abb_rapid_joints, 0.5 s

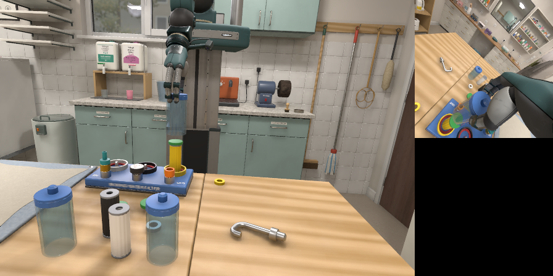R joints 11 45 137 -39 0, 460 -63 254, 0 0 -100, 98 -19 0, 50, tips 15 13 124, 21 78 125, 4 77 125. Torso joints 980. Base. Camera 1137 -35 325, -96 9 -26, 8 100 5
MoveAbsJ [11.1,44.9,137.0,-39.1,-0.3], vmax, fine, tool0;
g_MoveTo 49.5;
Set_thumb [15.2,13.0,124.0];
Set_index [21.3,78.0,125.0];
Set_middle [3.8,77.1,125.0];
Set_torso [980.1];
Set_base [0.0,0.0,0.0];

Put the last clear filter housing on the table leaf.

MoveAbsJ [5.8,51.7,116.6,-25.0,-0.2], vmax, fine, tool0;
g_MoveTo 34.6;
Set_thumb [15.9,26.4,122.3];
Set_index [21.0,69.4,124.0];
Set_middle [4.0,72.1,124.0];
